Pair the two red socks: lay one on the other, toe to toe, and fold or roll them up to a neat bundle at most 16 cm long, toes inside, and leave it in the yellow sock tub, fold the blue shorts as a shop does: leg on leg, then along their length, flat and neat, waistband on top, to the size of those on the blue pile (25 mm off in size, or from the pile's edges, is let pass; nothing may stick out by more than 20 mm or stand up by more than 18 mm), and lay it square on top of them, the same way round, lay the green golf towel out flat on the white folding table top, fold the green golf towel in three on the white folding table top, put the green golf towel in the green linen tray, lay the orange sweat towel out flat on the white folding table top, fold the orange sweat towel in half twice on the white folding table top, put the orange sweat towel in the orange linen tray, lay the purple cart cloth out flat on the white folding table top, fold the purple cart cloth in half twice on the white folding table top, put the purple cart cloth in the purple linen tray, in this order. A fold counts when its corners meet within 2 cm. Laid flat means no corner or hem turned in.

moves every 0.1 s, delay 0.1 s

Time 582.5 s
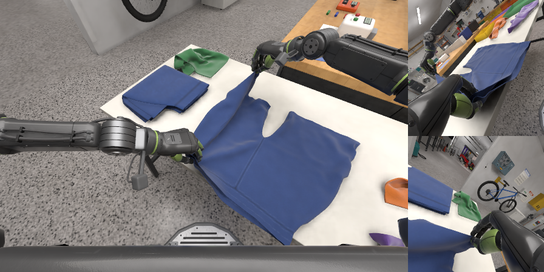C555 R552593392483596524445471578000t515542623i521556626m504554624r487551622l473553610e611548296 L494613310522597507408523469000t516459623i522444625m504447625r487450622l472448609e388556289 E500555

R521491483501495501500 L503494497500505502500
R522493482501495501500 L504494497500504502500
R523493482501495501500 L504494497499504501500
R524494481501495501500 L503494496499504501500
R522495482500495501500 L503495496500504501500
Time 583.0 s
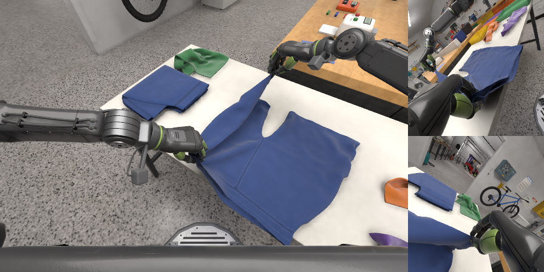C555 R564589383479595525439468572000t516542623i522555625m504554624r487550622l473552610e620551286 L496610309519598504405519477000t516459623i522444625m504447625r487450622l472448609e390551293 E500555

R520496484500495501500 L503496496500504501500
R515497488501496500500 L502497498500503501500
R510498491500498500500 L501497498
R505498494500499500500
R502498497 L499498498500501500500
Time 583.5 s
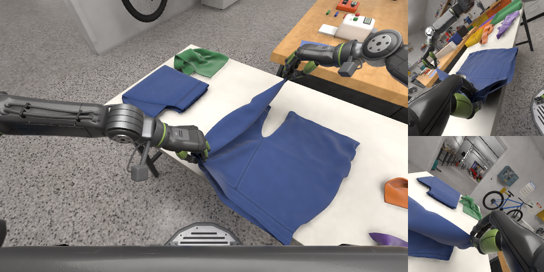C555 R574588376476594524434466567000t516542623i522555625m504554623r487550622l473552610e625553278 L498608308517598503403518482000t516459623i522444625m504447625r487450622l472448609e392548295 E500555

L499499499
hold
hold
hold
hold
R497498499 L498499498
